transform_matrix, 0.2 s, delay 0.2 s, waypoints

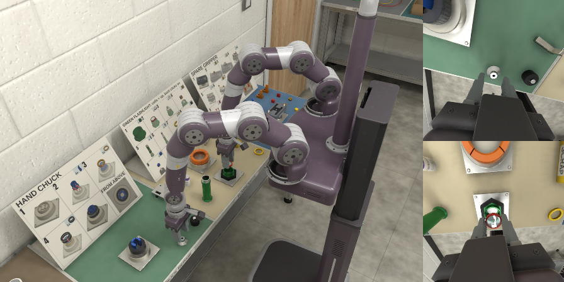R 369 8 82, -2 -2 -100, 1 -100 2, 35. L 366 395 54, -1 -1 -100, 0 -100 1, 40. Base. Camera -197 1077 1221, 39 -66 -64, -88 -48 -5
right matrix: 1.000 0.009 -0.016 0.369 0.009 -1.000 -0.017 0.008 -0.016 0.016 -1.000 0.082; gripper: 0.035
left matrix: 1.000 -0.002 -0.006 0.366 -0.002 -1.000 -0.009 0.395 -0.006 0.009 -1.000 0.054; gripper: 0.040
base: 0.000 0.000 0.000

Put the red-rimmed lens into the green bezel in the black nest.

right matrix: 1.000 0.001 -0.015 0.367 0.001 -1.000 -0.007 0.017 -0.015 0.007 -1.000 0.065; gripper: 0.033
left matrix: 1.000 0.000 -0.001 0.368 0.000 -1.000 0.000 0.394 -0.001 0.000 -1.000 0.055
